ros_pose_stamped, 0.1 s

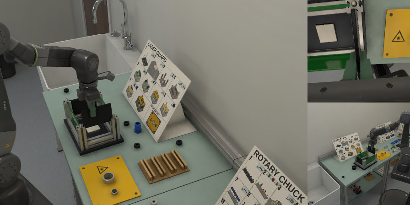R 459 0 1057, 0 0 -100, -35 -94 0, 4. Base. Camera -224 -1004 1923, 59 58 -57, 69 -72 -1
pose: {position: {x: 0.4590, y: -0.0004, z: 1.0565}, orientation: {x: 0.984, y: -0.177, z: 0.001, w: 0.001}}
gripper: {position: 0.0045}
base: {forward: 0.0000, left: 0.0000, turn_left: 0.000}

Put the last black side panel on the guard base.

pose: {position: {x: 0.4586, y: -0.0007, z: 1.0522}, orientation: {x: 0.984, y: -0.177, z: 0.002, w: 0.001}}
gripper: {position: 0.0005}
